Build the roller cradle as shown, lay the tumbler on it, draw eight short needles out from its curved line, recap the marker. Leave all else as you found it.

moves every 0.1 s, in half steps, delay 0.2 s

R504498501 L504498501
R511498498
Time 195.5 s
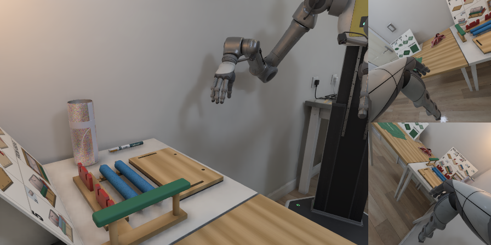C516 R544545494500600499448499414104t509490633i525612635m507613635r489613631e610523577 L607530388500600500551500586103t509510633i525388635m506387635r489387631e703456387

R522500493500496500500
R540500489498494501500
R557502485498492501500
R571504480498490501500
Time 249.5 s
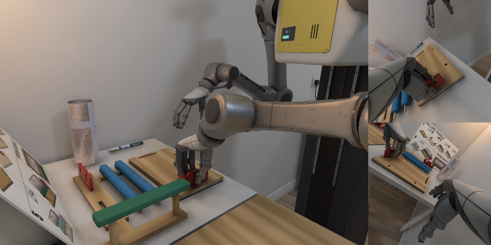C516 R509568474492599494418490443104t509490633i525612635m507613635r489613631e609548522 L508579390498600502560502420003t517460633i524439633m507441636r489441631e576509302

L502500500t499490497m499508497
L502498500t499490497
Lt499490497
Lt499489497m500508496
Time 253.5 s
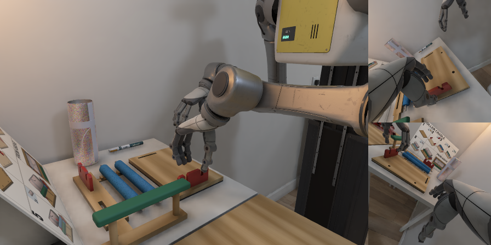C516 R509568474492599494418490443104t509490633i525612635m507613635r489613631e609548522 L508567390499600501574502432044t514479634i525419635m507419635r489418631e579510302

L501496504500472500500
L503496505498472500500
L503496503498472500500
L503496505500472500500
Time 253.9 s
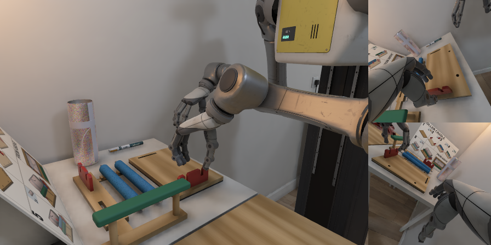C516 R509568474492599494418490443104t509490633i525612635m507613635r489613631e609548522 L508567390499600502586501450044t514479634i525419635m507419635r489418631e583518306

L503496505500472500500
L501496504498472500500e500526527
L501496504498472500500
L501496502498472500500
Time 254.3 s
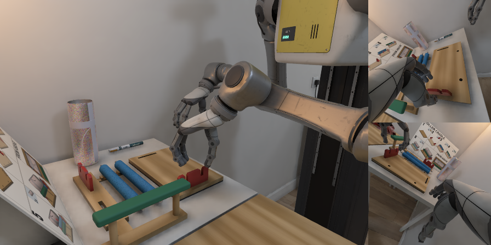C516 R509568474492599494418490443104t509490633i525612635m507613635r489613631e609548522 L508566391500600502595501470044t514479634i525419635m507419635r489418631e585525312

L503496503498472500500
L503496505498472500500
L503496505498472500500
L503496503500472500500
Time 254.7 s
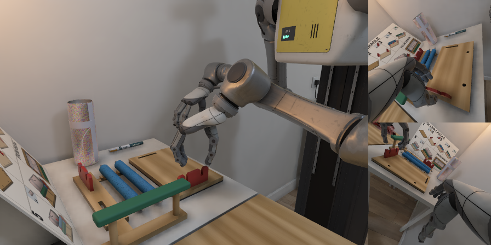C516 R509568474492599494418490443104t509490633i525612635m507613635r489613631e609548522 L509565391500600501600500491044t514479634i525419635m507419635r489418631e586531318

L503498503500472500500
L503498503498472500500e492522533
L503498503498472500500
L505500505498472500500
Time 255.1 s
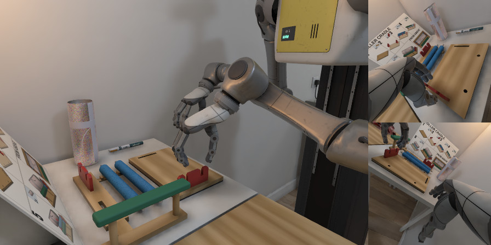C516 R509568474492599494418490443104t509490633i525612635m507613635r489613631e609548522 L509565392500600502599499513044t514479634i525419635m507419635r489418631e586537326

L506502508498472500500
L506502508500472500500
L506500508500472500500
L506500508498474500500
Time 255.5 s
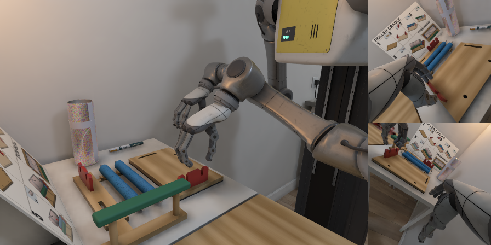C516 R509568474492599494418490443104t509490633i525612635m507613635r489613631e609548522 L510565393500600501594499534044t514479634i525419635m507419635r489418631e585542334

L506502508498474500500e491514537
L505506505498476500500
L505508505500480500500
L505510503500486500500
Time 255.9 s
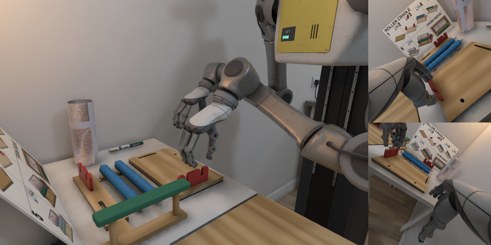C516 R509568474492599494418490443104t509490633i525612635m507613635r489613631e609549522 L511566394500600501585499553044t514479634i525419635m507419635r489418631e584546343

L503510503
L502508500500498500500
hold
hold
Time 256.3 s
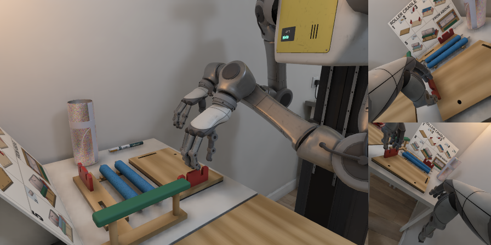C516 R509568474492599494418490443104t509490633i525612635m507613635r489613631e609549522 L511568395500600501579499562044t514479634i525419635m507419635r489418631e585548348

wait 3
L502500499
L502502499
L502502499
L502502500
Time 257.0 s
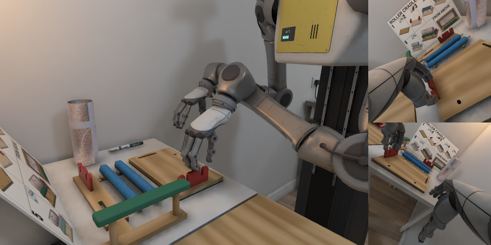C516 R509568474492599494418490443104t509490633i525612635m507613635r489613631e609549522 L511569395500600501578499562044t514479634i525419635m507419635r489418631e585548348

L502502500
L502502499
L502502499
L502504499m499500501
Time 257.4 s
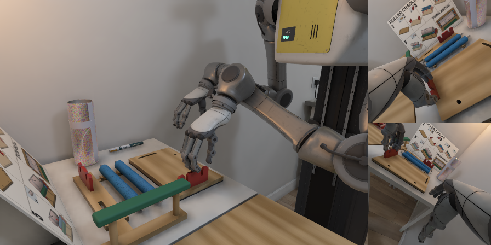C516 R509568474492599494418490443104t509490633i525612635m507613635r489613631e609549522 L511569395500600501578499562044t514479634i525419635m507419635r489418631e586548348

hold
L502506499
L502508499
hold
L504510499m500499502
hold
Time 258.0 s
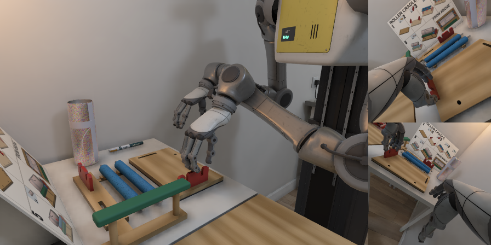C516 R509568474492599494418490443104t509490633i525612635m507613635r489613631e609549522 L511569395500600501579500562044t514479634i525419635m506420634r489418631e586548348

L502498499500500500500m500498502
hold
Lm500498502
hold
Lm500497501
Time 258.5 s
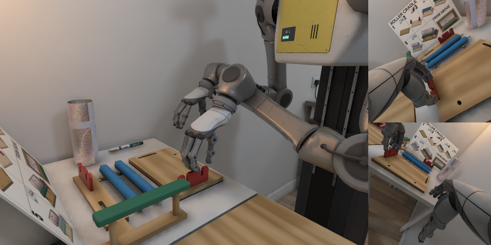C516 R509568474492599494418490443104t509490633i525612635m507613635r489613631e608549522 L511569395499600500579501562044t514479634i525419635m506420635r489418631e586548348

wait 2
L502500499
L502498499500498498500
L502496499
L502494500
L502492500
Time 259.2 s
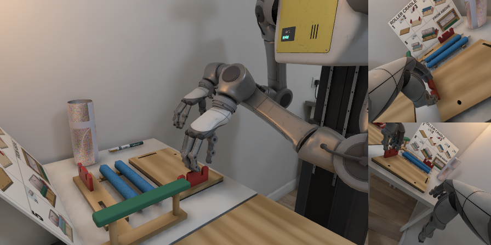C516 R509568474492599494418490443104t509490633i525612635m507613635r489613631e609549522 L511569395500600500578500562044t514479634i525419635m506419636r489418631e586548348

L502488500m500501499
L502486500m500502499
L502488500
hold
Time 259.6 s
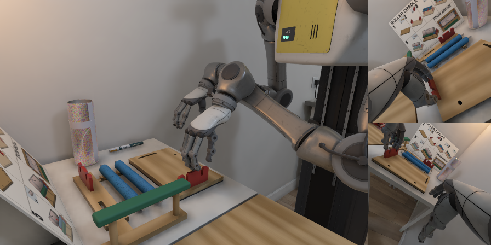C516 R509568474492599494418490443104t509490633i525612635m507613635r489613631e609549522 L511567395500600501578500562045t514479634i525419635m506417636r489418631e585548348

hold
hold
L492496498
L482492498
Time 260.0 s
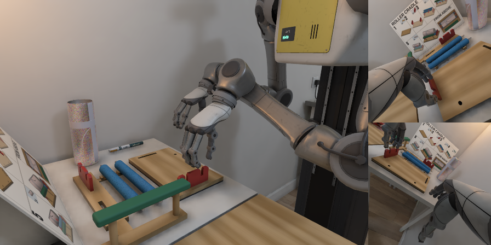C516 R509568474492599494418490443104t509490633i525612635m507613635r489613631e609549522 L511566395500600501578500562044t514480634i525419635m506419635r489418631e584548349

L470492495
L461490492t500499500i500501500m500501500r500501500
L450488492500502502500t500496499e460484496
L444486492t500499500
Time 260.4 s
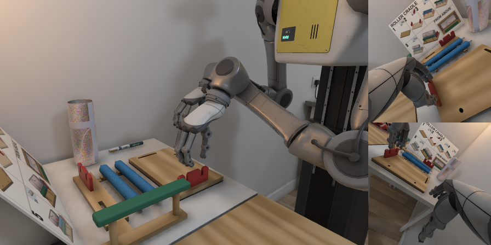C516 R509568474492599494418490443104t509490633i525612635m507613635r489613631e609549522 L506565394500600501578499562044t514480634i525419635m506419635r489418631e581547349

L442488494
L443492498m500501500r500501500
L445496499t500497500i500501500
L443496498500502502500t500499500e458480502
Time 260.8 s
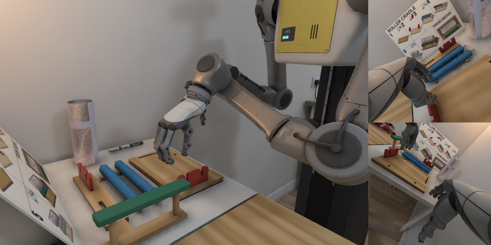C516 R509568474492599494418490443104t509490633i525612635m507613635r489613631e609549522 L493563393500600500579500562042t514478634i525420635m506420635r489419631e572544350

L443496498t500498500m500501500
L443498498499500504500t500501500r500501500
L440500500
L441498498500502502500
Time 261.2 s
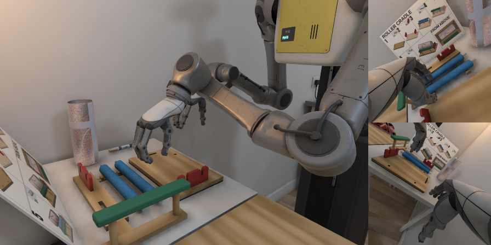C516 R509568474492599494418490443104t509490633i525612635m507613635r489613631e609549522 L480563393500600500579500561039t514477634i525421635m506421635r489420631e563540352

L441498498500502502500i500501500e462474505
L441498498t500499500m500501500r500501500
L441498498t500498500i500500501
L443496498t500493499i500502500m500502499
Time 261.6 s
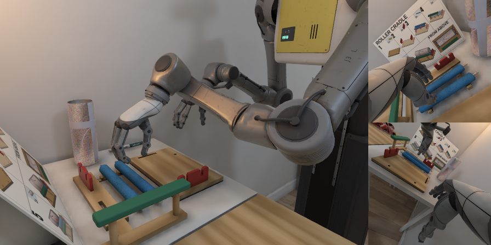C516 R509568474492599494418490443104t509490633i525612635m507613635r489613631e609549522 L466563393500600499580501561040t514478634i525421635m506421635r489421631e555535354

L443496498499502504500t500501500i500499500m500501500
L445500499t500501500i500501500
L445500497
L445500497r500501500e464468514
